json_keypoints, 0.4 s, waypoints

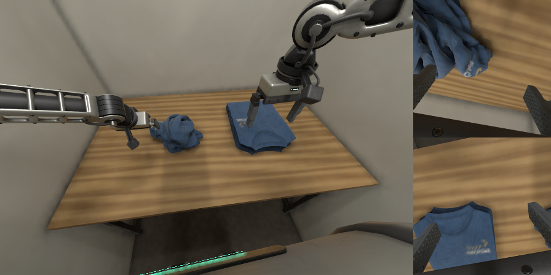R 367 -236 308, 0 0 -100, 0 100 0, 110. L 543 171 169, 52 -3 -85, 4 100 0, 110. Base. Head -10 50. Camera 116 -13 572, 63 -11 -77, -17 -98 0
{"right": {"points": [366.5, -236.4, 428.2, 366.5, -301.4, 308.2, 366.7, -171.4, 308.2]}, "left": {"points": [480.3, 173.9, 271.4, 545.4, 235.8, 168.6, 540.0, 105.9, 169.2]}, "base": [0.0, 0.0, 0.000], "head": [-0.174, 0.872]}

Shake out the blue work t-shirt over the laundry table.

{"right": {"points": [366.5, -236.5, 428.5, 366.6, -301.4, 308.5, 366.8, -171.4, 308.5]}, "left": {"points": [508.2, 192.6, 225.7, 584.5, 253.9, 130.5, 578.0, 124.1, 130.5]}, "head": [-0.172, 0.874]}
